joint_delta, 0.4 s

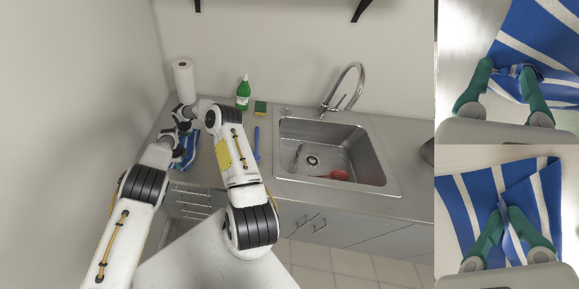R joints 25 69 29 66 -47 44 -125, 617 -281 932, 20 -12 -97, -63 -78 -4, 1. L joints -51 68 -21 61 26 51 82, 485 -168 935, 5 -5 -100, 82 -57 7, 36. Torso joints 762. Camera 6 -46 1657, 51 -35 -79, -57 -82 0

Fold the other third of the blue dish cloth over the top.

R500500500500500500500499
